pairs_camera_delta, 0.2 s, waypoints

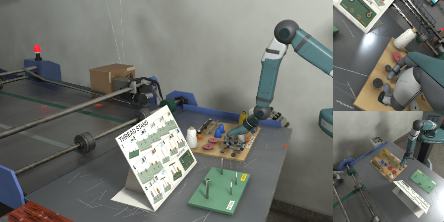R 321 186 1678, 1 95 32, -87 -14 47, 5, tips 18 31 105, 19 58 106, 6 45 63. Base. Camera 757, -2 -95 -32

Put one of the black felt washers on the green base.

position x=-8 y=-23 z=-41 rotation rx=-0.1 ry=-3.8 rz=-1.3 grip=-3 thumb thumb_x=+0 thumb_y=+2 thumb_z=+0 index index_x=+0 index_y=-2 index_z=+0 middle middle_x=+0 middle_y=+0 middle_z=+0
